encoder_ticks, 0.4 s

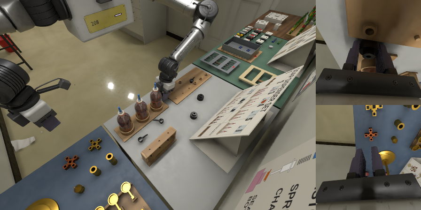R joints 85 84 -90 124 87 -86 -65, 378 -419 235, 0 0 -100, 97 26 0, 16. L joints 72 28 -111 108 65 -54 -2, 402 42 22, 0 -26 -97, 100 0 0, 35. Torso joints 378. Base. Camera 789 -329 608, -47 41 -78, 69 73 -3
3013,3005,1029,3459,3037,1064,1308,16,2870,2366,787,3280,2787,1435,2024,35,378,0,0,2048

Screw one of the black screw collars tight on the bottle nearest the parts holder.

3012,3005,1029,3459,3036,1065,1308,16,2957,2387,821,3362,2863,1379,2045,27,379,0,0,2048
